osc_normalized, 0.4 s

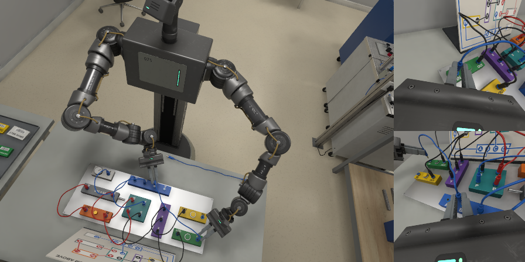R 500 97 908, 74 44 -51, 50 -86 0, 12. L 677 370 910, 66 -55 -51, -64 -77 1, 11. Base. Camera 885 224 1986, -56 0 -83, -24 96 16

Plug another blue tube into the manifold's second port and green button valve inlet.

[0.001, 0.001, -0.047, -0.020, 0.008, 0.000, 0.99, -0.003, 0.003, -0.044, -0.023, -0.021, 0.000, 1.00, 0.000, 0.000, 0.000]
